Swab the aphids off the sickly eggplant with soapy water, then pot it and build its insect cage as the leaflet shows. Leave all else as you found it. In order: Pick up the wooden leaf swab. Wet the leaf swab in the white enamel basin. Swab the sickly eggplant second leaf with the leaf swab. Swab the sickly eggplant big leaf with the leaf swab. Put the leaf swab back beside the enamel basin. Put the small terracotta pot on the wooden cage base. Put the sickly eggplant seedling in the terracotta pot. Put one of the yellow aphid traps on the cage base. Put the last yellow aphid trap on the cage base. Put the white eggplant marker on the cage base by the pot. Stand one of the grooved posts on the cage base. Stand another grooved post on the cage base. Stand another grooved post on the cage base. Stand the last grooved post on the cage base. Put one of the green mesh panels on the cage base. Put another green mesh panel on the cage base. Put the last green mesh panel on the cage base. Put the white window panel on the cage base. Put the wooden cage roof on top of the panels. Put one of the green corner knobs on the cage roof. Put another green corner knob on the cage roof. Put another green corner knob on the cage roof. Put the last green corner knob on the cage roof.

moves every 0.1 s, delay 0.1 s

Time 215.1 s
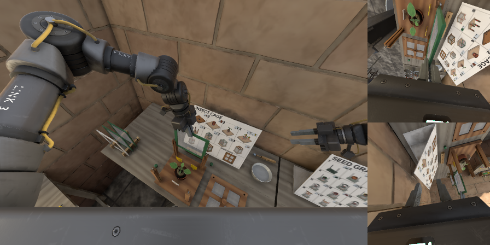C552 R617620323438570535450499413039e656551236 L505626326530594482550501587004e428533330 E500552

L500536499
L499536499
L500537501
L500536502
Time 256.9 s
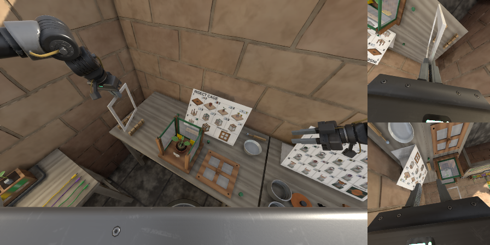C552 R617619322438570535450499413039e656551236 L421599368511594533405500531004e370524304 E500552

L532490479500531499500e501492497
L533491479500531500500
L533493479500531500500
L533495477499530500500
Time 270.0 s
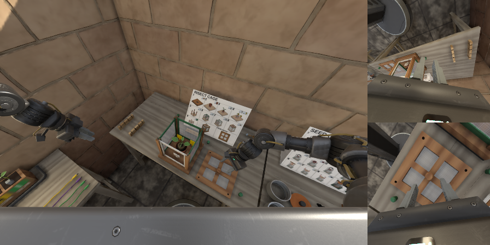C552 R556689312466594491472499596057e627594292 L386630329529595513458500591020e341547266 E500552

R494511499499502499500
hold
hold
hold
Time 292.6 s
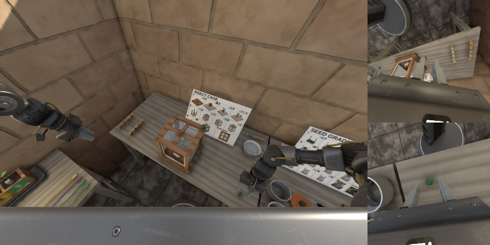C552 R579699279482593467413500550046e634592285 L386629329529595513458500591020e341547266 E500552

R497521496
R498517497
R498512498
R499507499
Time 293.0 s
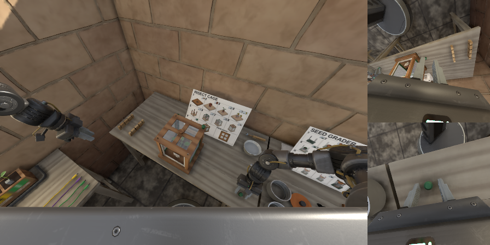C552 R578706278482593467413500550046e631597285 L386629329529595513458500591020e341547266 E500552

hold
R500501500
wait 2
R500500500500500501463
hold
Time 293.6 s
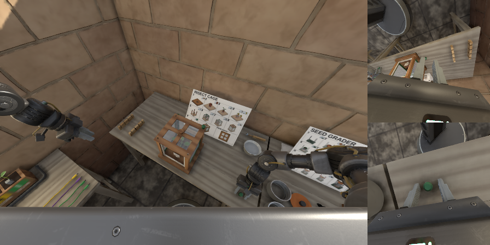C552 R578707278481593468413500550045e630598285 L386629329529595513458500591020e341547266 E500552

hold
hold
hold
hold
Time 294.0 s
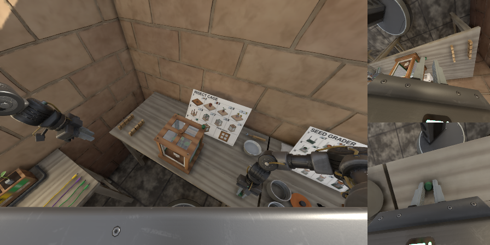C552 R578707278481593468413500550021e631597285 L386629329529595513458500591020e341547266 E500552

R500495499
R500485499
R497475501500501500500
R493468504e506482506
R483464508500502500500
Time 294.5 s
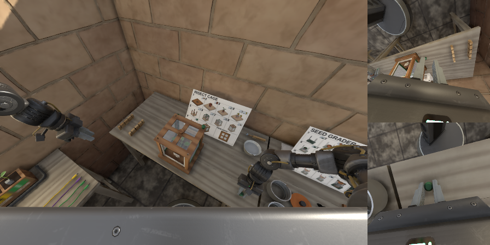C552 R577700278481593468414499551021e633593285 L386629329529595513458500591020e341547266 E500552

R473461512500505500500
R464460516499508500500
R461462519499509500500
R458463520499508500500
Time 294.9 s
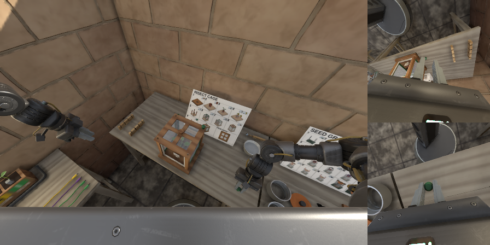C552 R566684284478593470418500558021e631588292 L386629329529595513458500591020e341547266 E500552

R457463519500508500500
R457464519500509500500e476489531
R457466521500509500500e473488532
R458467522499509500500e472487531
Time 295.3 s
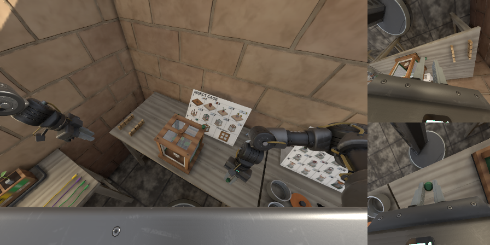C552 R549669292475593473426500567021e621584304 L386629329529595513458500591020e341547266 E500552

R458466521499509500500e470485530
R458465519500509500500
R458465518500509500500
R457466518500509501500
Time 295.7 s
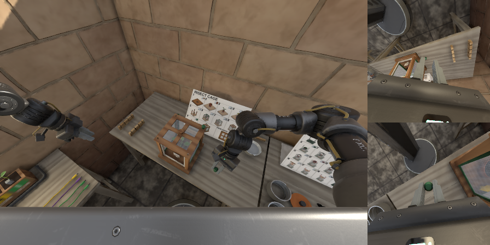C552 R531655300472593476435500576021e608577316 L386629329529595513458500591020e341547266 E500552

R456467519500509501500
R455470520500509500500
R456473520500508500500
R460481519500507500500
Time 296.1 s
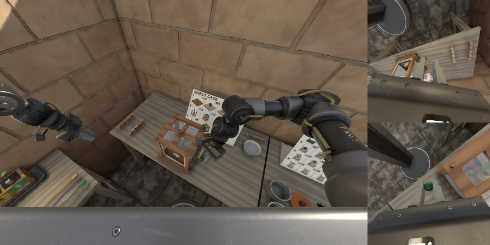C552 R513642308469593480446500584021e593570325 L386629329529595513458500591020e341547266 E500552

R468493515
R478502510500502501500
R489507505
R498507502
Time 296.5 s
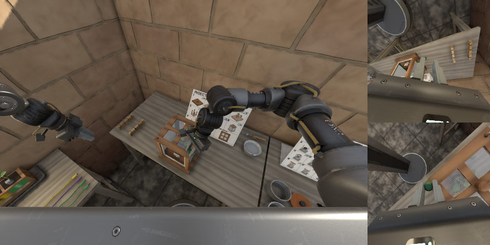C552 R501639314467593481450500587021e584570328 L387629329529595513458500591020e342547266 E500552

R501504500
hold
hold
hold
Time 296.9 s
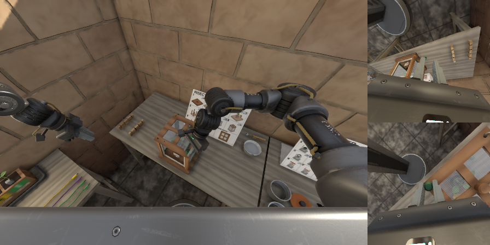C552 R501641314467592481450500587021e584571328 L386629329529595513458500591020e341547266 E500552

R500501500
R501504500
R501505500
R501505501
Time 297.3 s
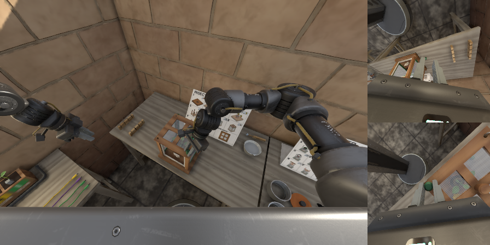C552 R501642314467593481450500587021e584572327 L386629329529595513458500591020e341547266 E500552

R500505501500500499500
R500505500e498498501
R500504500
R500503500
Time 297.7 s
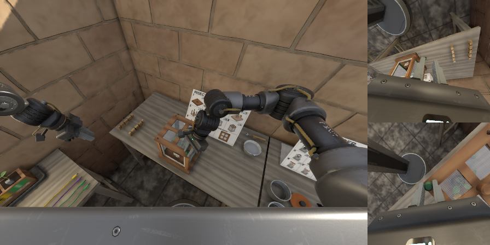C552 R501644314468593481450501587021e583571328 L386629329529595513458500591020e341547266 E500552

R500502500
R500502500
R501503500
R501503500
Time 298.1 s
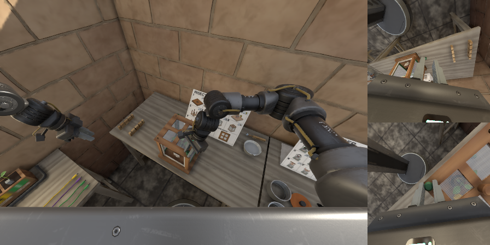C552 R501645314468593481450500587021e583572328 L386629329529595513458500591020e341547266 E500552

R501504500
R500504500
R500505500
R500505500
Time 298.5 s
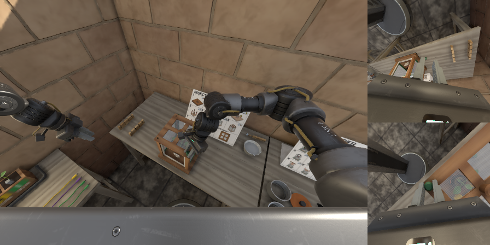C552 R501647314468593481450500587021e583573327 L386629329529595513458500591020e341547266 E500552

R500505500
R501506500
R500500500
R501500500
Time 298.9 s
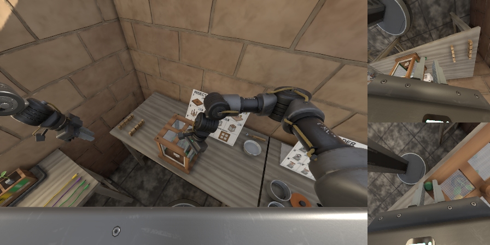C552 R501647315467593481450500587021e584574328 L386629329529595513458500591020e341547267 E500552

hold
hold
hold
hold
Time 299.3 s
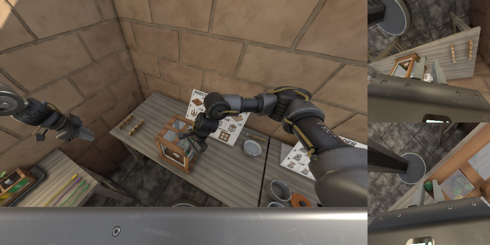C552 R501647314468593481450500587021e583574327 L386629329529595513458500591020e341547266 E500552

hold
R500500500500500500517 L500500500500500500526
hold
hold
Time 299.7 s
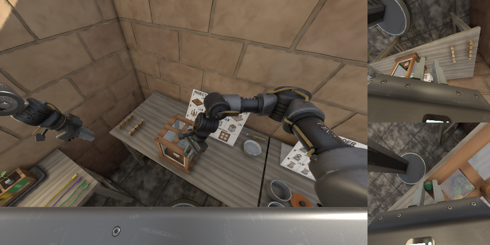C552 R501647314468593481450500587021e584574327 L386629329529595513458500591030e341547266 E500552

hold
hold
R501500500
R501498500 L502498501
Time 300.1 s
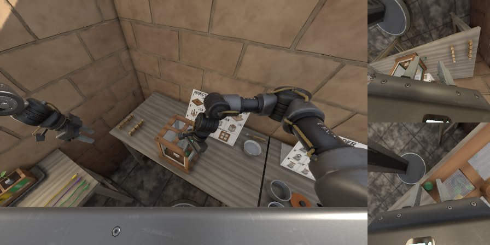C552 R501647314468593481450500587038e583574327 L386629329529595513458500591046e341547266 E500552

R503489502 L507494504499498500500
R506479504 L514492508498495500500
R509470505 L525501513496488500500
R514467505500502500500 L534514516493480500500
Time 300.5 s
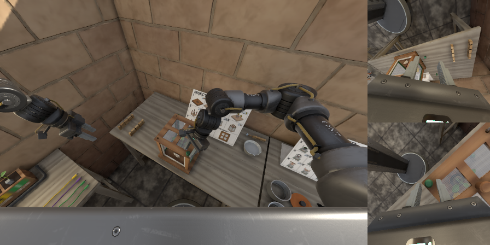C552 R504638316468593482450500587038e586568328 L394629333527595512447504585046e344545272 E500552

R527469505501506498500e524467497 L535523516491474501500
R539474506501512497500e535463492 L532526515491472501500
R548480511501519496500e543470486 L530527513492471501500
R552486516501523496500 L530528512492471501500
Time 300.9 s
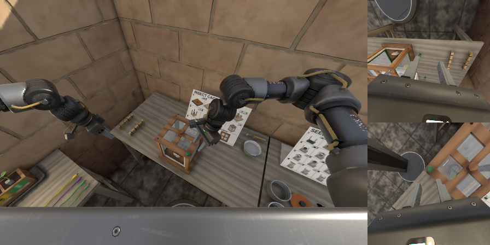C552 R520628319469594490469500595038e599556324 L407640339522597510419512557046e352547289 E500552

R554490520502525497500 L530528514493471501500
R555494522502524497500 L530529516493471501500
R556497521502523498500 L530529516493470501500
R555497519502523498500 L530529515493470502500
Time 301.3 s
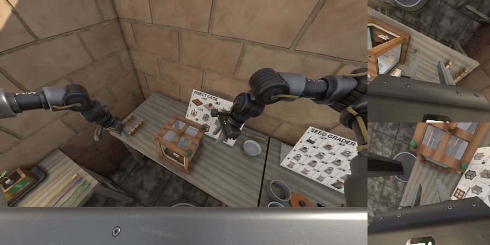C552 R539626327470595501499498600038e619553313 L417651344517598507404515523046e364554304 E500552

R555496516502522499500 L528530514494470502500e535517531
R555495514503522500500e539495462 L528529514495471502500e536519528
R556497509503522501500e539496457 L527529514495471503500
R555498505503521501500 L528528513496471503500
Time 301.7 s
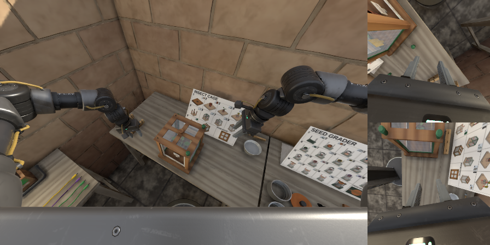C552 R565625333473595515534495594038e635552297 L430665351510599504404511475046e379563316 E500552

R555500501502521502500 L527530514496470503500
R555498499503522503500 L527530515496470503500
R555497497503523504500 L526529516497470503500
R555498494504523504500 L526529514497470503500
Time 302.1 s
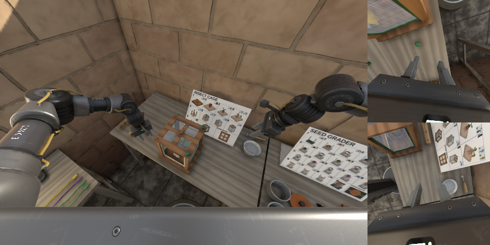C552 R588624333475593527562494579038e648553276 L441677357505600502423505437046e396574323 E500552

R555497488504524506500 L525532511498471503500
R553496482504525507500 L524533509498473503500
R549495477504525508500 L519531507499480503500
R543496477504523508500 L513526507500488502500
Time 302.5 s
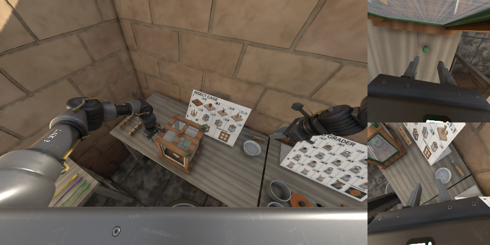C552 R607623326477589539583497556038e655553249 L450689361501600499446500416046e413586324 E500552

R535497485503516505500e503500454 L505519504
R527499495502508503500e501501473 L500512502
R518499502501503501500e500501488 L499507501500500500500
R511500503e500499496
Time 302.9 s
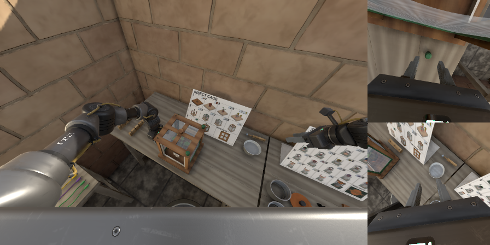C552 R619621323479587545591500542038e656552235 L451694362500600500450500413046e419589324 E500552

R506500501e500500499 L500501501
Re500501499
hold
hold
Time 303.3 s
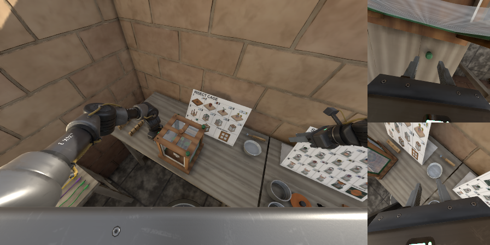C552 R620621323479587545591500542038e656552235 L451694362500600500450500413046e419589324 E500552

hold
hold
L499507500
L498514500
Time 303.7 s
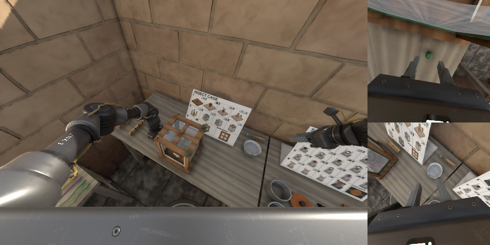C552 R620621323479587545591500542038e656552235 L451696362500600500450500413046e419590324 E500552

L498520500
L499522500
L500522499
L500519499
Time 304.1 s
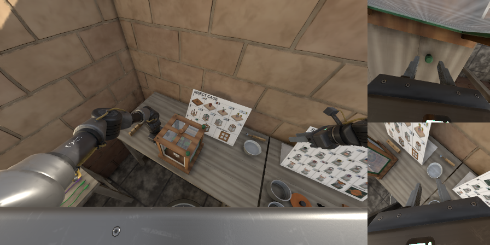C552 R620621323479587545591500542038e656552235 L451703362500600499450500413046e425596322 E500552

L500513500501499500500
L499509500
hold
hold
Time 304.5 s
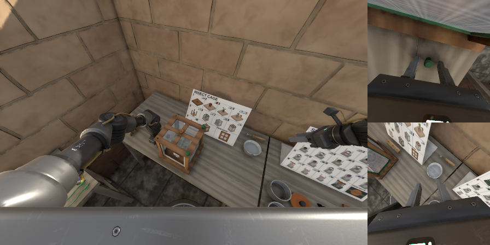C552 R620621323479587545591500542038e656552235 L451708362500600500451500413046e428599320 E500552

hold
L500500500500500500462
hold
hold
hold
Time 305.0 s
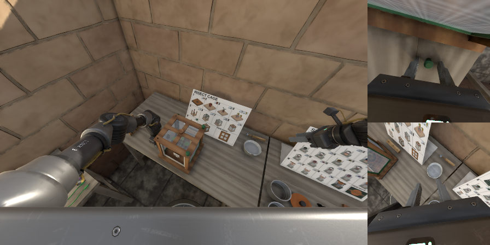C552 R620621323479587545591500542038e656552235 L451708362500600500451500413031e428599320 E500552

hold
hold
L499498500
L500490500
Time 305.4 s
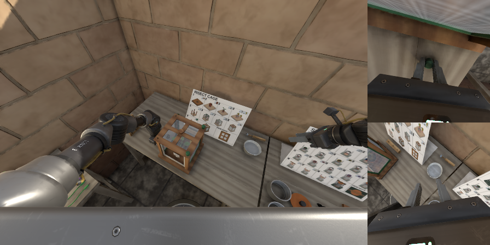C552 R620621323479587545591500542038e656552235 L451707362500600500451500413021e427599320 E500552

L500480501
L500469501
L499460501e477470511
L499450501
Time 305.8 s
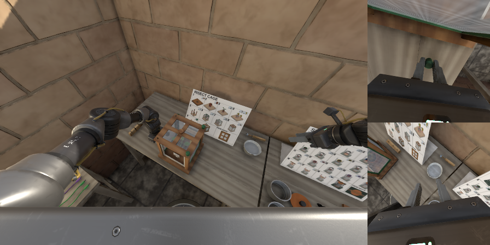C552 R620621323479587545591500542038e656552235 L451696362500600501451501413021e419590323 E500552

L499444500
L500440499
L501441499499502500500
L500445500499511500500
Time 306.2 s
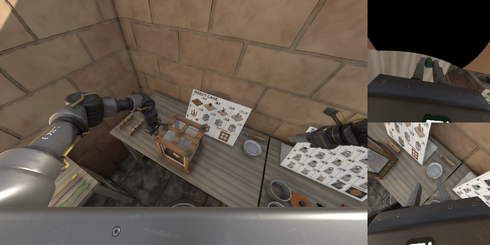C552 R620621323479587545591500542038e656552235 L451670362500600501449501414021e409576327 E500552

L499450500499520500500
L500455499499526500500
L502456497500529500500e497458505
L505458491500530500500e498452504
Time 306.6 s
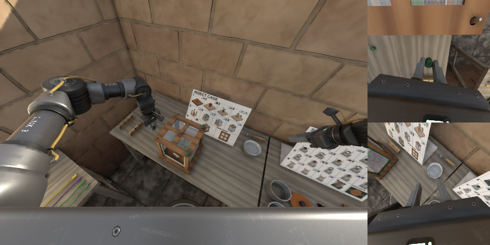C552 R620621323479587545591500542038e656552235 L451653362500600501424501435021e406561328 E500552

L506458484500531500500e498451500
L509465475499530500500e497460498
L512472469499530500500e500473498
L515482464499529500500e502483499
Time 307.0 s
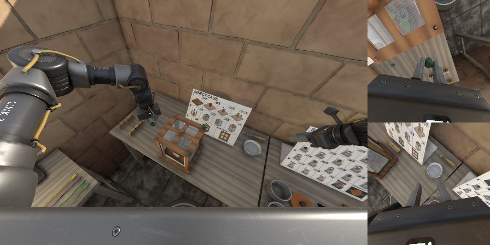C552 R620621323479587545591500542038e656552235 L454638353500600501404500473021e404543328 E500552

L516490462499526500500
L514503468499518500500
L510512478500508500500
L505516488
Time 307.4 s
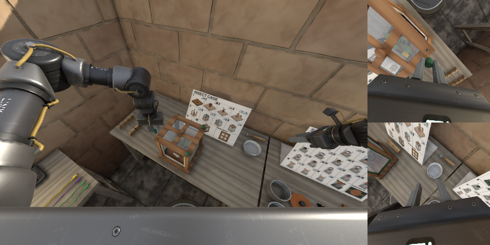C552 R620621323479587545591500542038e656552235 L460638340500600500400500500021e406543329 E500552

L501512497
L500507500
hold
hold
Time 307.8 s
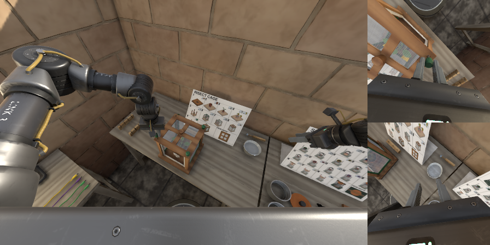C552 R621621323479587545591500542038e657552235 L460642339500600500400500500021e407546329 E500552

hold
R500500500 L500501500
L500503500
L500505499
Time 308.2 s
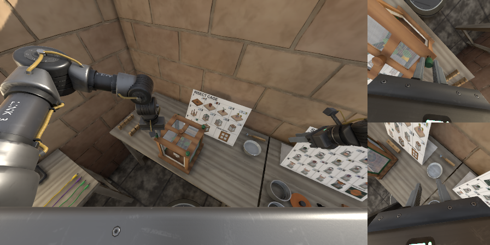C552 R620621323479587545591500542038e656552235 L460642339500600500400500499021e407546329 E500552

L500506499
L499506500
L499505500
L500505499
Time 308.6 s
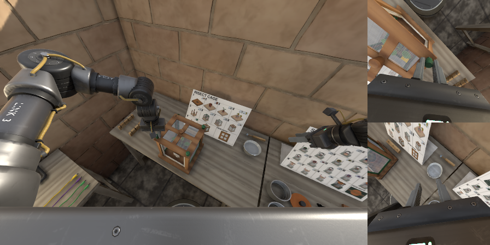C552 R620621323479587545591500542038e656552235 L460645339500600500400500499021e407548329 E500552

L501504499
L501503499
L500502500
L499503500
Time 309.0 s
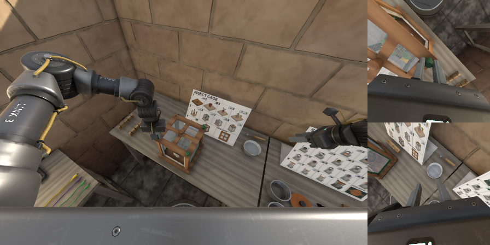C552 R620621323479587545591500542038e656552235 L461646338500600500400500499021e407549329 E500552

L500503500
L500503499
L500504500
L500505500499500500500
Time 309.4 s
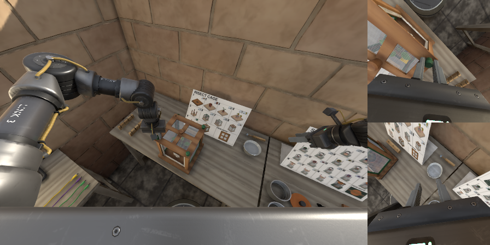C552 R620621323479587545591500542038e656552235 L461647339500600500400500499021e408550329 E500552

L500506500
L500500500500500500500
hold
hold
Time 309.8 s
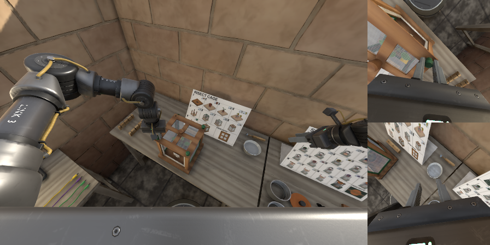C552 R620621323479587545591500542038e656552235 L461647339500600500400500500021e408550329 E500552

hold
hold
hold
L500500500500500500525
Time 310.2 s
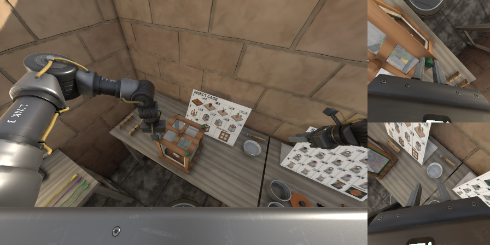C552 R620621323479587545591500542038e656552235 L461647339500600500400500500021e408550329 E500552

hold
hold
hold
L500500500
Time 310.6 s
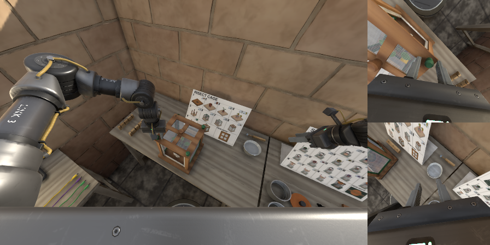C552 R620621323479587545591500542038e656552235 L461647338500600500400500500045e408550329 E500552

hold
hold
L500494500
L500485499
L500475499
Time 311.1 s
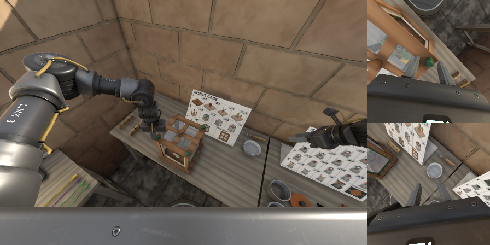C552 R620621323479587545591500542038e656552235 L461645338500600500400500499046e408548329 E500552

L500468498
L500467499
L501472499e499476497
L501480500e502476497
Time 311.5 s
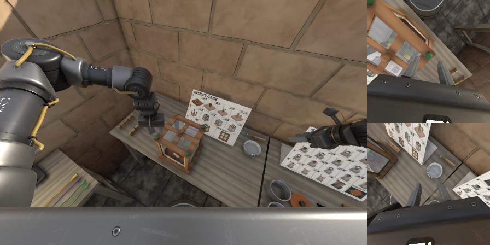C552 R620621323479587545591500542038e656552235 L461631338500600500400500499046e406539328 E500552

L500487500e501479497
L500494500e500488498
hold
L500500500
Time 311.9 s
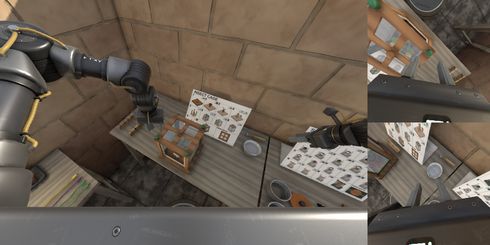C552 R620621323479587545591500542038e656552235 L461629338500600500400500500046e407533327 E500552

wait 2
B501500500
B510500500
B524500499
B539500499
